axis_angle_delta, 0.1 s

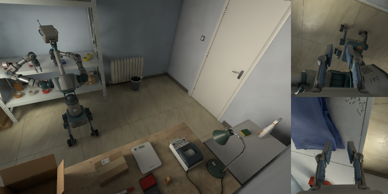R 611 54 938, 34 -1 -94, -94 5 -34, 36. L 331 259 988, 9 2 -100, 20 -98 0, 30. Base. Camera -1660 -59 1941, 64 -45 -63, -51 -86 9

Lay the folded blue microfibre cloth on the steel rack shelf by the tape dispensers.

right position: -1.4 1.1 3.4; rotation: 0.11 -0.99 0.00 0.6
left position: 0.0 0.0 0.0
base: 0.0 0.0 0.0
